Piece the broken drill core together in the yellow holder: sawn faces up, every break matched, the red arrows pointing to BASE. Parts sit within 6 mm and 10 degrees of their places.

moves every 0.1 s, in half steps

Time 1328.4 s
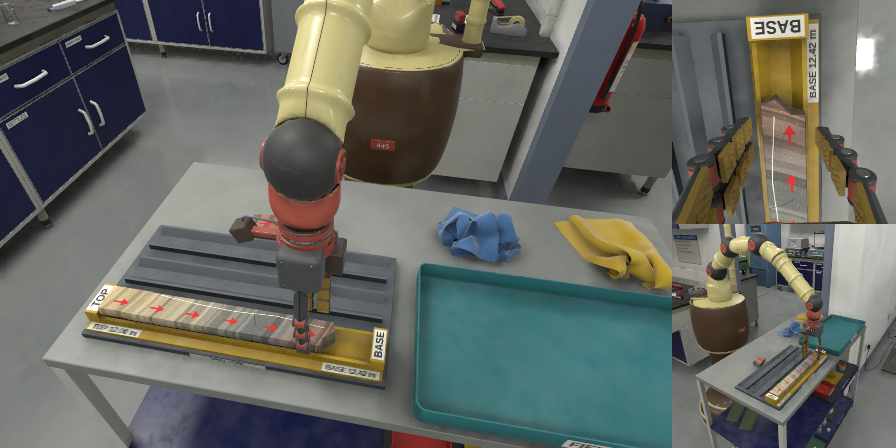C542 R494626340501600500482500402060e515496424

R478444568500494500500
R469466588500492500500
R464492605501490498500
R459502606501488498500
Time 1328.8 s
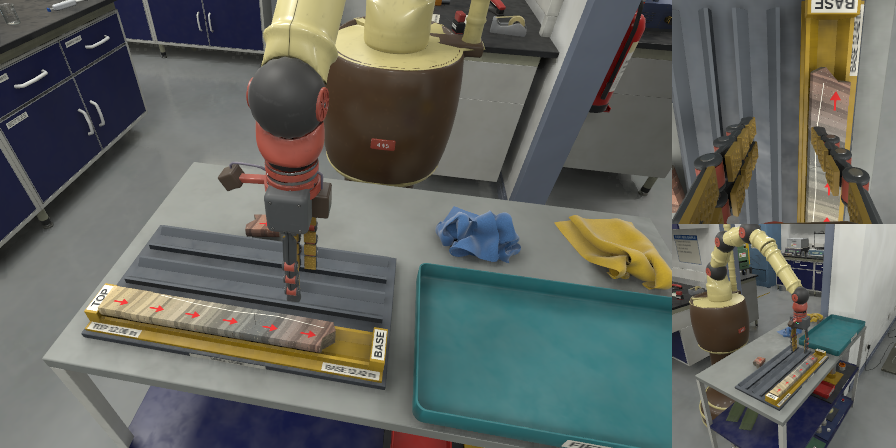C542 R488619357501600499488499401055e513482434

R458504608502490501500
R463502609502490501500
R466500611503490500500
R467502613503490500500
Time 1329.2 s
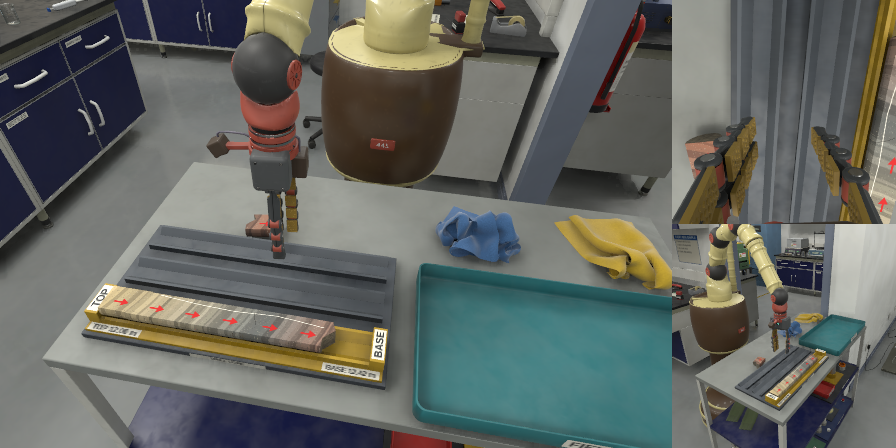C542 R481620376501600499494499400055e508474445

R464504610502490501500
R462506603502490501500
R467504587502490501500
R476500563
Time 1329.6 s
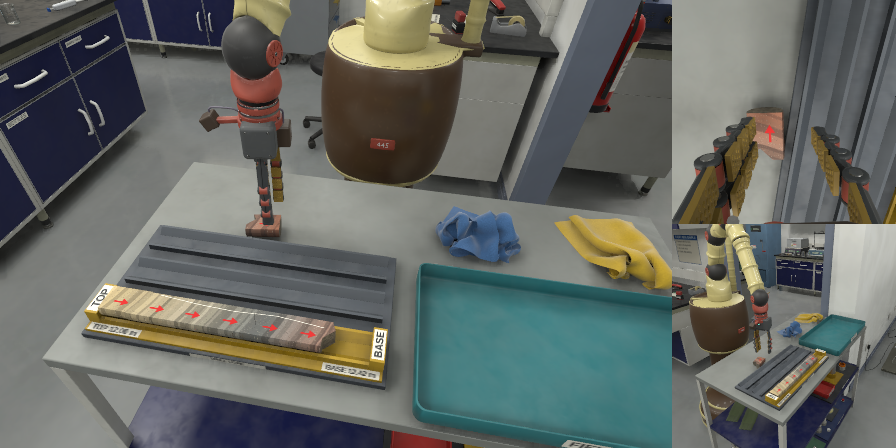C542 R472622400501600499503499400055e504469455

R487498538503496500500
hold
hold
hold
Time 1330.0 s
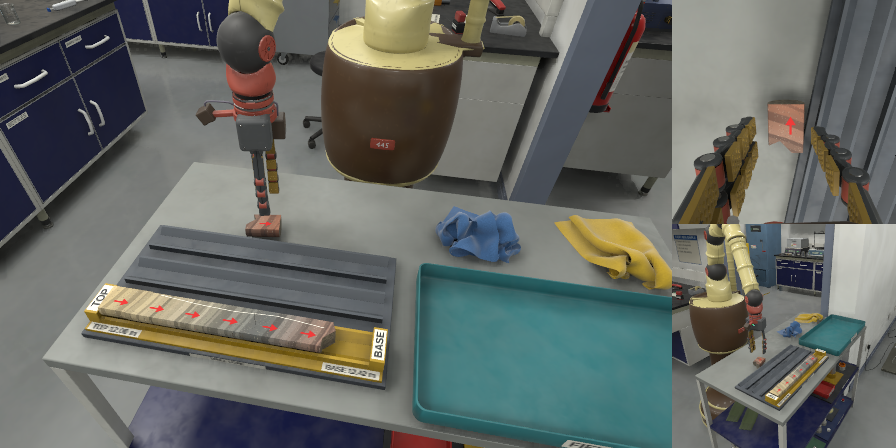C542 R470622405501600500504500400055e503468457

hold
hold
hold
R503496503
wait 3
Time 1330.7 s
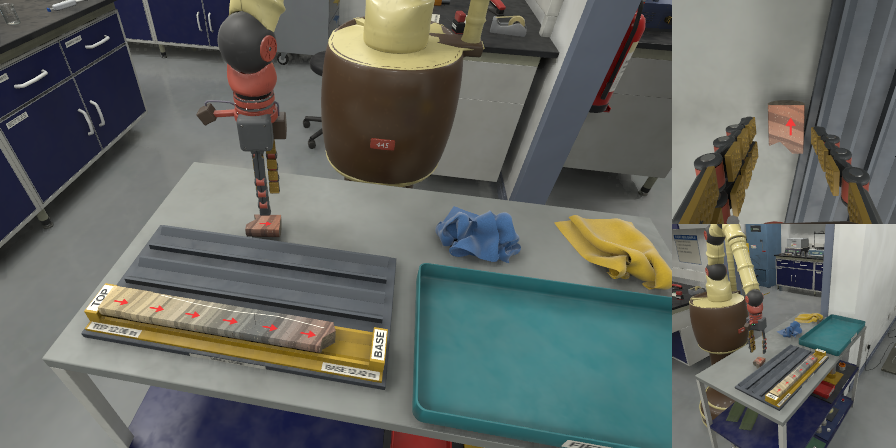C542 R471622405501600501504501400055e503468457

R500512500499502502500
R498528499499504502500
R499546502500504500500
R499550502
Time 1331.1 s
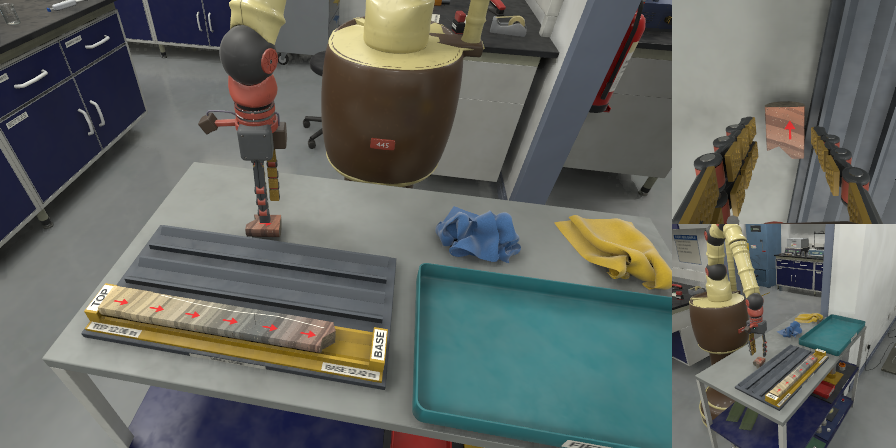C542 R470628405501600500502500400055e501472455

R502546504500502500500
R500534503499502502460
R500518503499500502460
R502508501500500500460
